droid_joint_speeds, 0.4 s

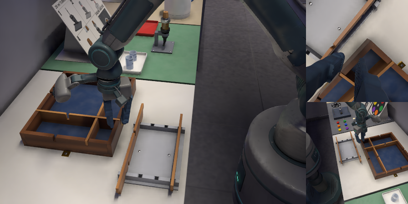R joints -2 39 105 0 35 58, 571 17 955, 1 0 -100, 83 55 1, 26. Torso joints 266. Camera 242 648 1597, 23 -74 -63, -95 -31 1

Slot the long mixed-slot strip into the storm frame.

[-0.06, -0.10, 0.38, -0.01, -0.28, 0.90, 0.71, 0.000]
